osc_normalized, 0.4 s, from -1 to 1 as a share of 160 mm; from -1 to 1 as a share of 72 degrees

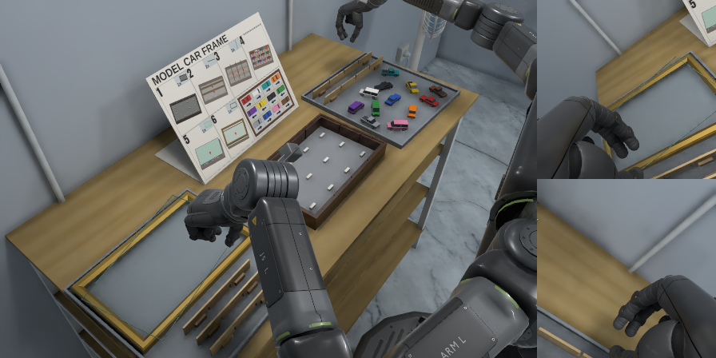R 619 -551 155, 0 0 -100, 98 -19 0, 16, tips 15 31 124, 24 62 126, 6 63 125, -10 40 66, -22 39 60. L 468 320 225, 0 0 -100, -100 2 0, 16, tips 15 -31 124, 23 -62 126, 6 -62 125, -10 -40 66, -22 -39 59. Base. Camera 129 701 868, 38 -60 -71, -85 -52 -1

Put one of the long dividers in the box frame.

[0.003, 0.000, -0.535, 0.001, 0.003, 0.001, 0.67, 0.000, 0.000, 0.000, 0.000, 0.000, 0.000, 0.000, 0.000, 0.000, 0.000, 0.000, 0.000, 0.000, 0.000, 0.000, -0.042, 0.049, -0.563, -0.002, 0.001, -0.044, 0.66, 0.000, 0.000, 0.000, 0.000, 0.000, 0.000, 0.000, 0.000, 0.000, 0.000, 0.000, 0.000, 0.000, 0.000, 0.000, 0.000, 0.000, 0.000]
